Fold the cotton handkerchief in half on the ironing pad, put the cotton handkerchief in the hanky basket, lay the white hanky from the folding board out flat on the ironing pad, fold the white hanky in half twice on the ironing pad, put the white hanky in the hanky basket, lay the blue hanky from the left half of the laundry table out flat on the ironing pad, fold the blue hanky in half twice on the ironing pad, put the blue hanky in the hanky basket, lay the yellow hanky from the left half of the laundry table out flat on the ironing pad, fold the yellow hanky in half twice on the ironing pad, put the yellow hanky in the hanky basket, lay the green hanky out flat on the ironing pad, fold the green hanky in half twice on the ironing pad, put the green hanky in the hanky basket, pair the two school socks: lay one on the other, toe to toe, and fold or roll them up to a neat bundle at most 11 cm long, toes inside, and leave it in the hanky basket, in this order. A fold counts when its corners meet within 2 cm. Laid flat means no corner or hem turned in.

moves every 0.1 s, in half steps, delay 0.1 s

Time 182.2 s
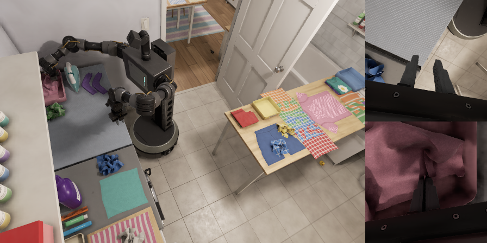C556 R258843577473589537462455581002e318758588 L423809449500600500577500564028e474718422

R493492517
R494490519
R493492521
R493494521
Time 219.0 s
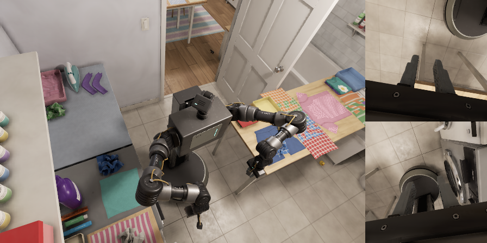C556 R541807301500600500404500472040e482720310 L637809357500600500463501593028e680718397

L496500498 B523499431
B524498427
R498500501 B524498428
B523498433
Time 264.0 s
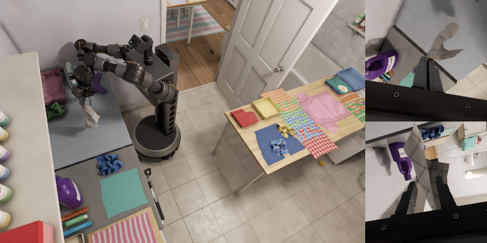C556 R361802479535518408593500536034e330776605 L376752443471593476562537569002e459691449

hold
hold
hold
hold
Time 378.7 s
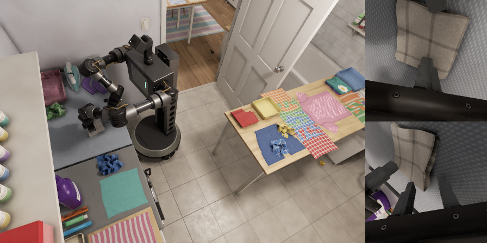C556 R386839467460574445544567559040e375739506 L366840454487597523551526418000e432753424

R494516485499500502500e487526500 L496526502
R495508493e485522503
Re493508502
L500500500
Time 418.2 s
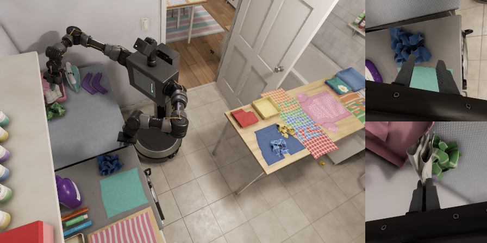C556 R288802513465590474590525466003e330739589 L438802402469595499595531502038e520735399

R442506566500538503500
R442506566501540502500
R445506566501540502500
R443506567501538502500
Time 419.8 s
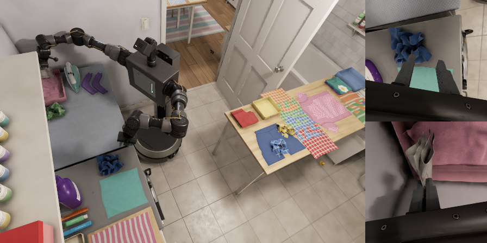C556 R246813575455589506544528414003e330749599 L437802402469595499595531502038e520735399

R491502517
hold
R500498500
hold
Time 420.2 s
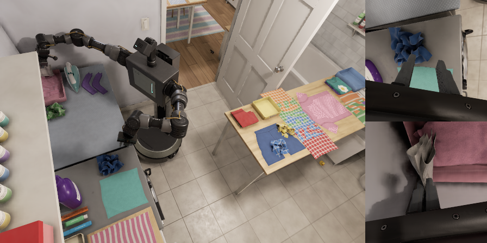C556 R244814580456589508541528413003e330750599 L437802402469595499595531502038e520735399

hold
hold
hold
E492499
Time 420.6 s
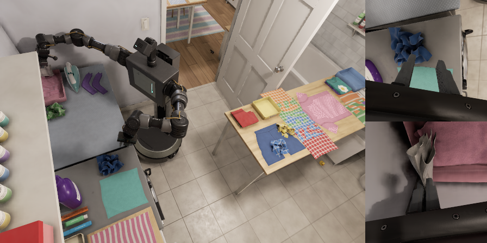C556 R244814580456589508541528413003e330750598 L437802402469595499595531502038e520735399

E469496
E436492
E404488
E381485
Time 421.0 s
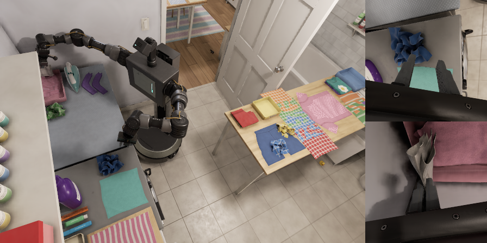C556 R244814580456589508541528413003e330750598 L437802402469595499595531502038e520735399

E372484
E380485
E404488
E440492
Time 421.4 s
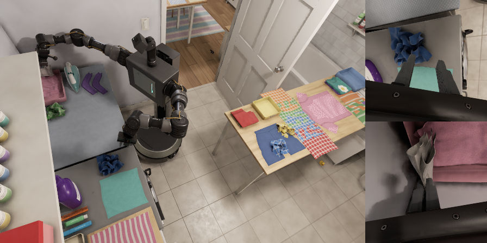C556 R244814580456589508541528413003e330750598 L437802402469595499595531502038e520735399

hold
hold
hold
hold
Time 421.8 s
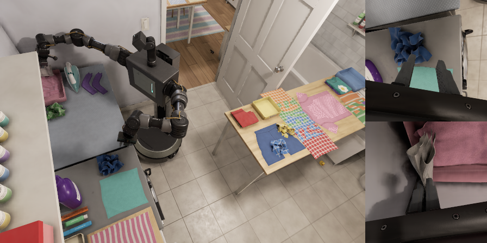C556 R244814580456589508541528413003e330750598 L437802402469595499595531502038e520735399

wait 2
R502508496
R505518490502498500500
R509528485504498500500
R512532479504496498500e494520496
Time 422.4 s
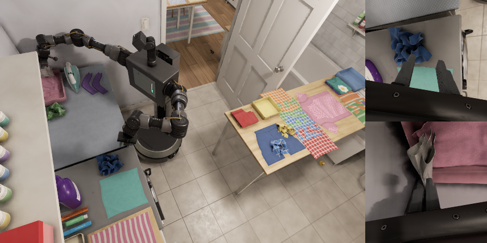C556 R244815579456589508541528413003e330750598 L438802402469595499595531502038e520735399

R512530475506496498500
R514528471506496496500
R516526467506496496500
R516526467508496497500
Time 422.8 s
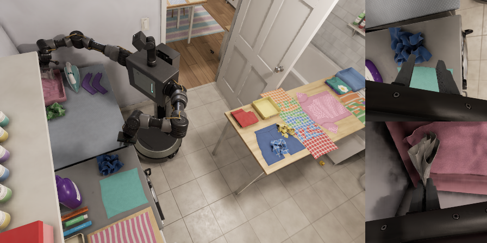C556 R246822574456589511544531416003e329753597 L437802402469595499595531502038e520735399

R516528469510496497500
R514530473510494497500
R512530477508494497500
R509528481508494497500
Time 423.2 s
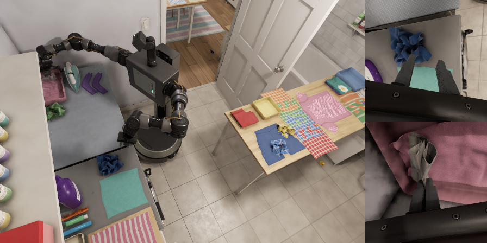C556 R249828568458590515547535419003e327755591 L438802402469595499595531502038e520735399

R507520484506496496500
R507512488506498498500
R504506494
hold
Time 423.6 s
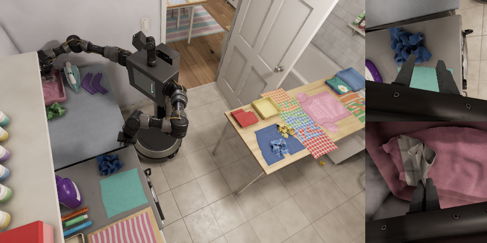C556 R251832565460590518550538422003e326756587 L437802402469595499595531502038e520735399

hold
hold
hold
R503504492506498500500
R507510486512496501500
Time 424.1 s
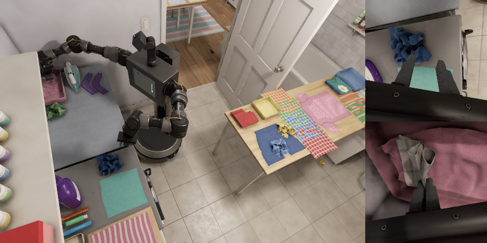C556 R251833564460590519550539423003e326756586 L437802402469595499595531502038e520735399

R512518477518494501500
R514522473522492502500
R514524469524492500500
R514524469524492500500
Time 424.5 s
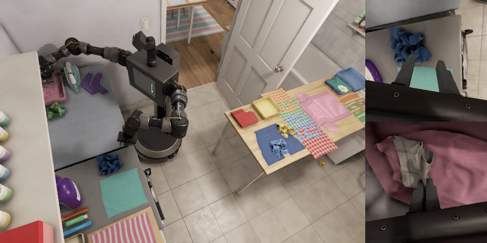C556 R253836560458587527553548430003e325757579 L438802402469595499595531502038e520735399

R514522471524492502500
R514518475522492502500
R509512481516494501500
R507506488512496501500
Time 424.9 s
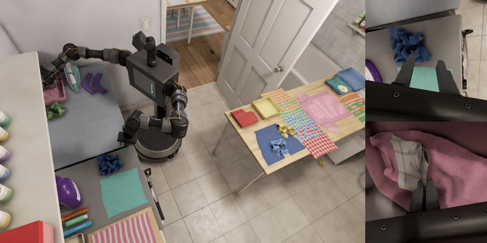C556 R256840554456581539556559442003e324760567 L437802402469595499595531502038e520735399

R504504494
hold
hold
hold
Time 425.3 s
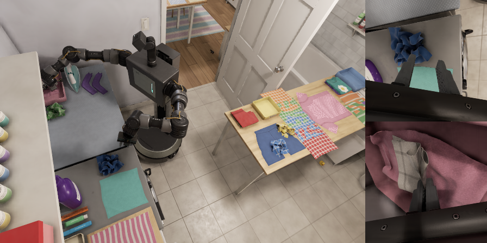C556 R257841553455578542557562446003e325761563 L438802402469595499595531502038e520735399

R498498502500500498514
R496494504500500498509
hold
R498496502500500500515
R500492500
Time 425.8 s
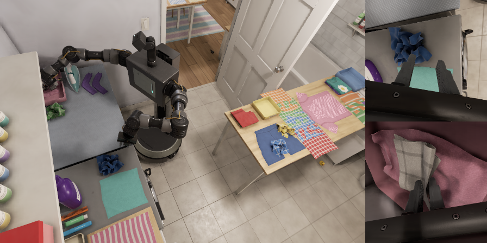C556 R256841553455579542558562446012e325761563 L437802402469595499595531502038e520735399

R502484498
R509478493
R517472485e502478498
R524466478e504470496
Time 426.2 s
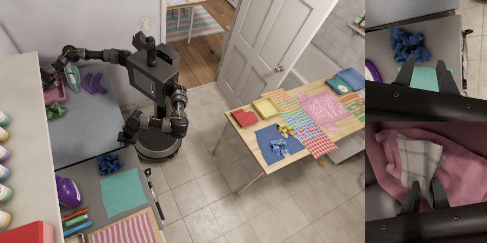C556 R257838553455579542558562446022e325759563 L437802402469595499595531502038e520735399

R528462476
R521464479496500500500
R513464481492500499500
R509458481486502497500
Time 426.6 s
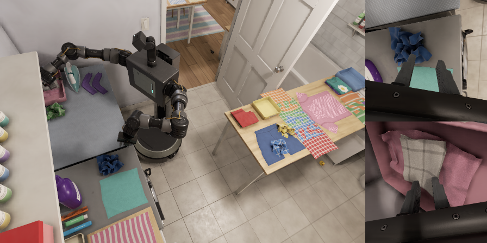C556 R261831548455579541558561446022e325754563 L438802402469595499595531502038e520735399

R512446477482502497500e505462518
R515440489480504497500e508454535
R518440503478502496500e508454553
R519446515478502496500e509462565
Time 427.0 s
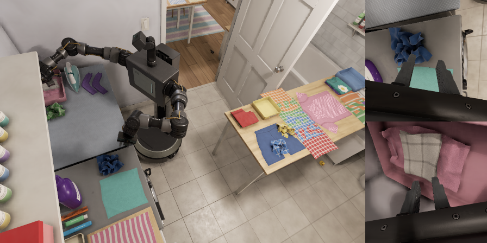C556 R264821544457584533558554438022e326746568 L437802402469595499595531502038e520735399

R517454519480502497500e512468563
R511466515486502499500e509478545
R507478509490502499500e506486528
R504488504
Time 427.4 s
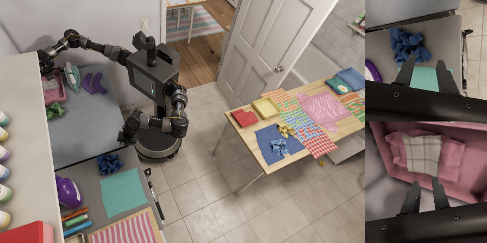C556 R267810547458589521557543430022e329739582 L437802402469595499595531502038e520734399

R502496502
hold
hold
R516500501500498498500e502492502
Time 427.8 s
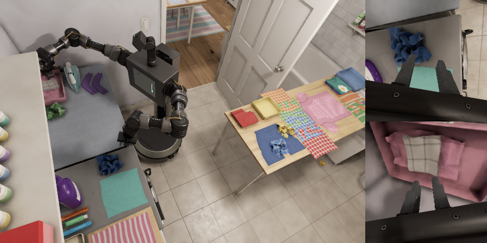C556 R267809548459589520557542430022e329739582 L438802402469595499595531502038e520735399

R534500500502498496500e507482509
R552500502504496494500e511472511
R562500500504496494500e511472511
R564500500504496494500e511472511
